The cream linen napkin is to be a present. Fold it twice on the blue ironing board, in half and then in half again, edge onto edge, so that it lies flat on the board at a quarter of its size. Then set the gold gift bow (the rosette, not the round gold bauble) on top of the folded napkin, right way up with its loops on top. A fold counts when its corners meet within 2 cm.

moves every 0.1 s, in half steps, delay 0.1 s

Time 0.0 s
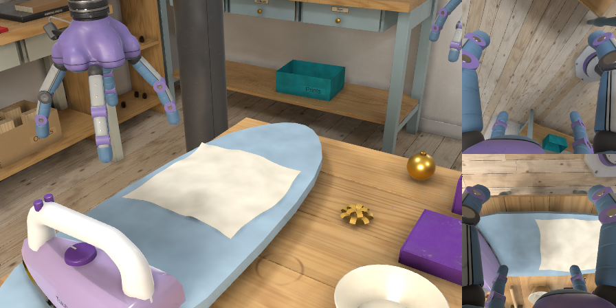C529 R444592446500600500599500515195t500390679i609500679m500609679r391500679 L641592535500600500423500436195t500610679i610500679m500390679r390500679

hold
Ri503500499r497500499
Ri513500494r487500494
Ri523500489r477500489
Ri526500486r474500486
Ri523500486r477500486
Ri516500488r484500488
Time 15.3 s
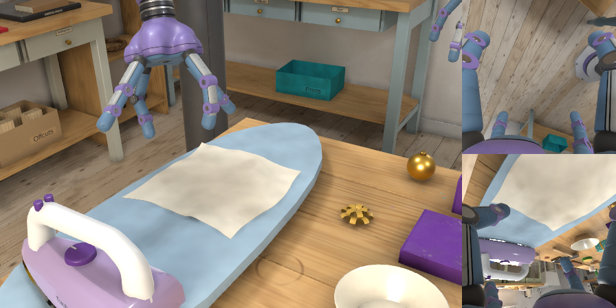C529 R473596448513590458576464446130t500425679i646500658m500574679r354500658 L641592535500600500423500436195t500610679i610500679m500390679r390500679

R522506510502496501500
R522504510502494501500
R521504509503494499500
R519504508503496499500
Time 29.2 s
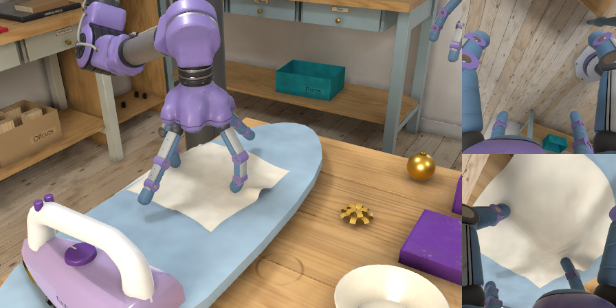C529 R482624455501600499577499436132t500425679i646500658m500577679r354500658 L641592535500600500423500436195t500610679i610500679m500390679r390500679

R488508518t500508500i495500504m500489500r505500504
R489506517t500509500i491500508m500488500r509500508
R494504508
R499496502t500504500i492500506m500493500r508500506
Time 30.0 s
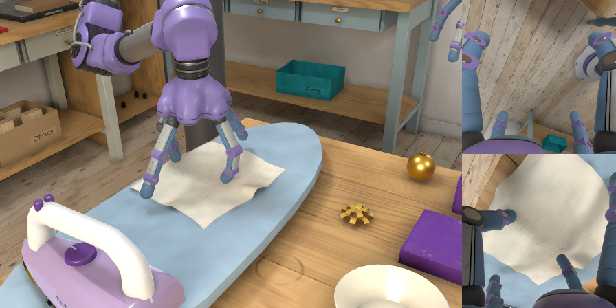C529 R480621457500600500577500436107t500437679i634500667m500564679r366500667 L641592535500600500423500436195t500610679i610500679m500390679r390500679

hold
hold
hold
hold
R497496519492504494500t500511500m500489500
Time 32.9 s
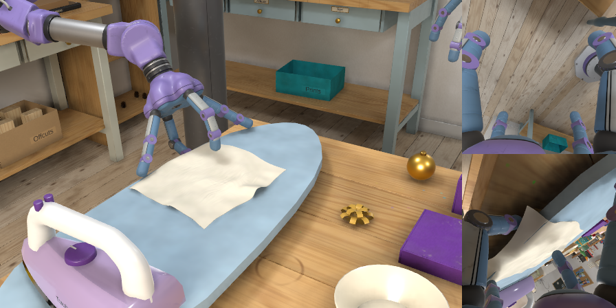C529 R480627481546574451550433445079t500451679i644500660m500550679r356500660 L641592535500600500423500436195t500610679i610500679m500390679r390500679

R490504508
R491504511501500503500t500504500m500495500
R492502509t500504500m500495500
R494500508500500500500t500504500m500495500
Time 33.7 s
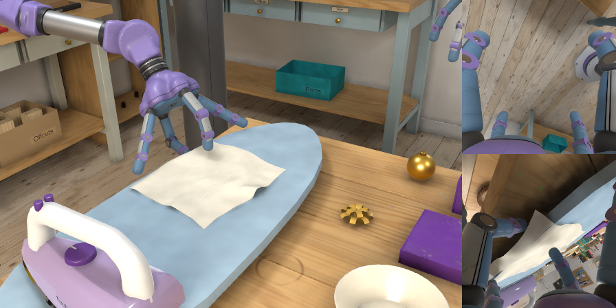C529 R477627483545574451550433445061t500459678i643500661m500540679r357500661 L641592535500600500423500436195t500610679i610500679m500390679r390500679

R497492505t500504500m500495500
R498490503498504503500t500504500m500495500
R498490503498504503500t500504500m500495500
R498488503496504502500t500504500m500495500
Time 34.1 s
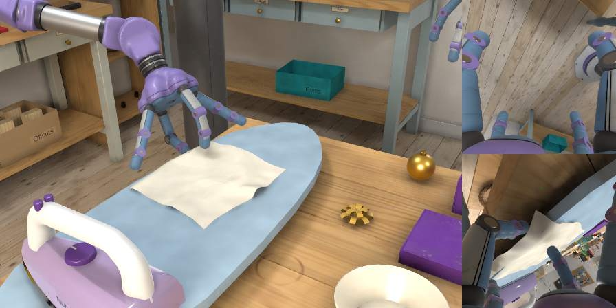C529 R476626484543575449550433445049t500465678i643500661m500533679r357500661 L641592535500600500423500436195t500610679i610500679m500390679r390500679

R498490503t500504500m500495500
R497490505498502503500t500504500m500495500
R497490505498504503500t500504500m500495500
R498490503498504503500t500504501m500495500
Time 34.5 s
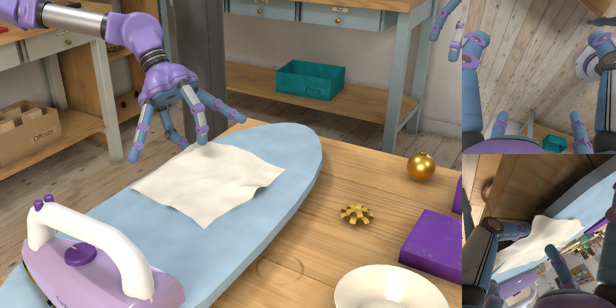C529 R475623485540574447551433445039t500469679i643500661m500528679r357500661 L641592535500600500423500436195t500610679i610500679m500390679r390500679

R498490503t500504501m500494500
R498494503499502502500t500505500m500494500
R498502503t500506500m500494500
R498504503t500506500m500494500
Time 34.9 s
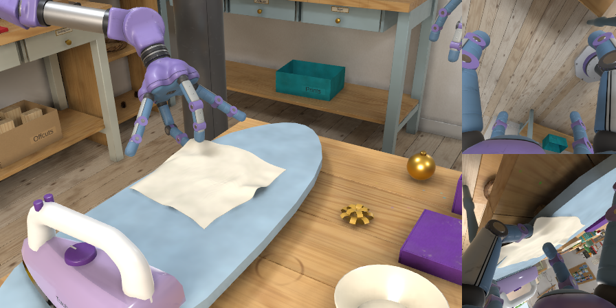C529 R475622486538574445550433445027t500475679i643500661m500522679r357500661 L641592535500600500423500436195t500610679i610500679m500390679r390500679

R496504502t500505500m500494500
R498506503t500506499m500494499
R498506503t500506499m500494499
R498504503t500505500m500494500
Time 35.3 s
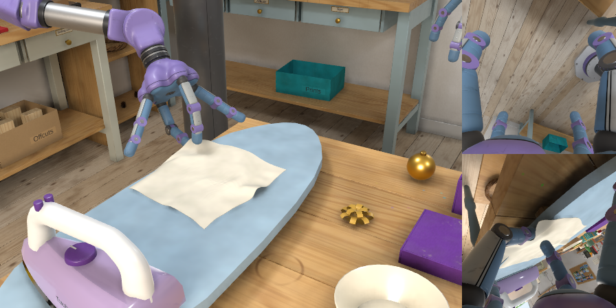C529 R474623487538574445550433445015t500481679i643500661m500516679r357500661 L641592535500600500423500436195t500610679i610500679m500390679r390500679

R496504502t500504500m500495500
R498504503t500504500m500495500
R499504502t500505500m500493501
R499502502t500505500m500493501
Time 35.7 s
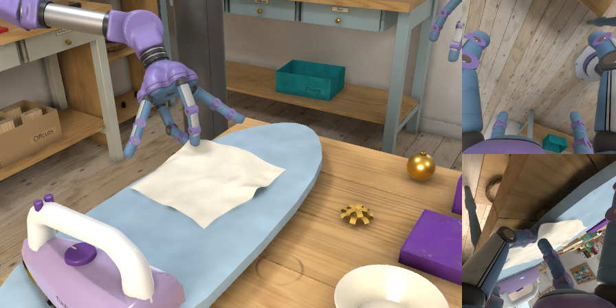C529 R474624487538574445550433445004t500487679i643500661m500510679r357500661 L641592535500600500423500436195t500610679i610500679m500390679r390500679

Rt500505500m500493500
Rt500506499
Rt500507499m500494498
Rt500505497
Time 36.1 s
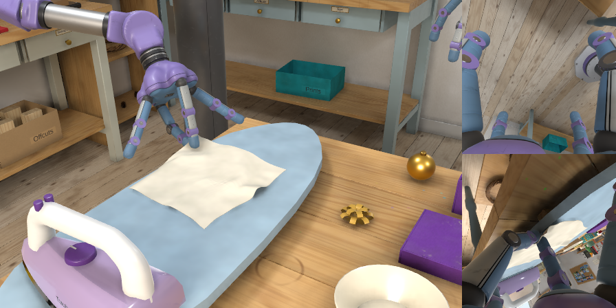C529 R474624487538574445550433445000t500490681i643500661m500507682r357500661 L641592535500600500423500436195t500610679i610500679m500390679r390500679

Rt500508496i501500499m500487494r499500499
Rt500509495i496500503m500486493r504500503
Rt500510495i494500505r506500505
Ri494500505r506500505
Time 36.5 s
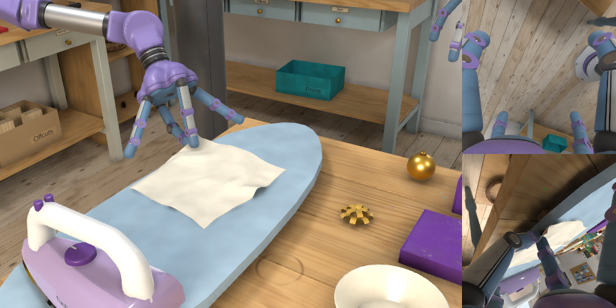C529 R474624487538574445550433445000t500490681i641500662m500506682r359500662 L641592535500600500423500436195t500610679i610500679m500390679r390500679

Ri496500503r504500503
R502496494502500501500
R505480482506502502500
R511464466513506502500i499500501r501500501
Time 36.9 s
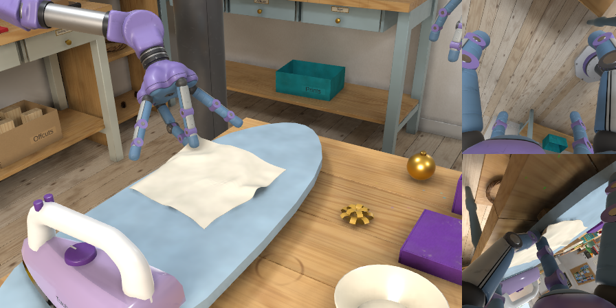C529 R474623487538575446550434444000t500490681i633500668m500505682r367500668 L641592535500600500423500436195t500610679i610500679m500390679r390500679

R514452457518508505500i499500501r501500501
R515450452520508506500
R514460454519508508500
R513474458519510508500
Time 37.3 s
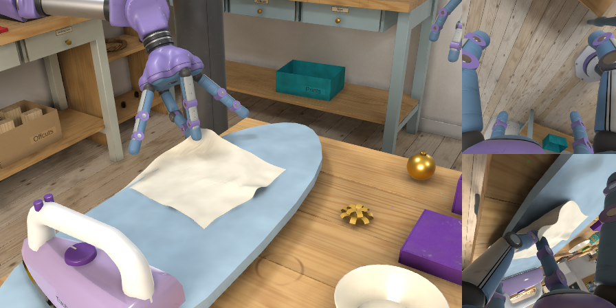C529 R477613477531584455549445432000t500490681i632500669m500506682r368500669 L641592535500600500423500436195t500610679i610500679m500390679r390500679

R514482464519510511500
R514488464520510513500
R517494461520512513500
R517496456522514514500
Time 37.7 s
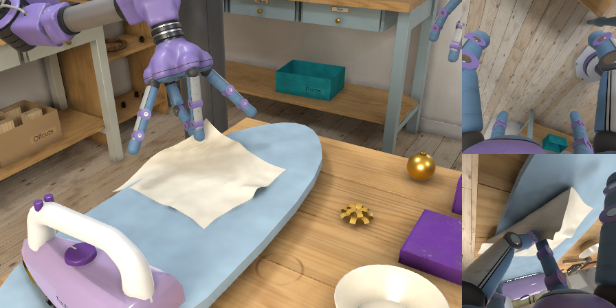C529 R479610470523591465548458423000t500490681i632500669m499506682r368500669 L641592535500600500423500436195t500610679i610500679m500390679r390500679

R522498450523514516500
R526500443528512516500
R527504438529510517500
R526504443525510517500
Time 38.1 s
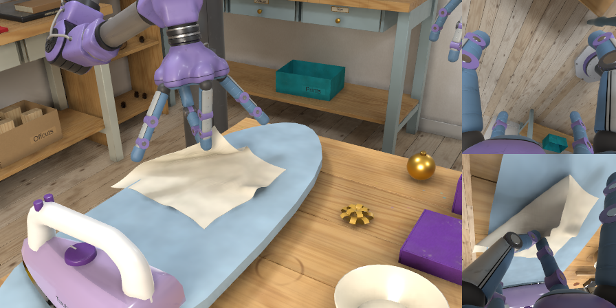C529 R484610458510598484544481412000t500491681i632500669m499506682r368500669 L641592535500600500423500436195t500610679i610500679m500390679r390500679

R522504452520508513500
R513504470512506508500
hold
hold
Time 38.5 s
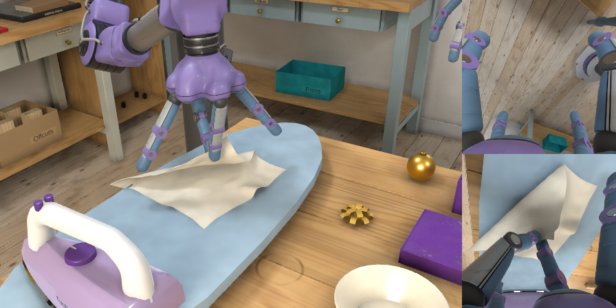C529 R487611451504600494542493409000t500491681i632500669m499506682r368500669 L641592535500600500423500436195t500610679i610500679m500390679r390500679

R500502500499500502500
R500502500
hold
hold
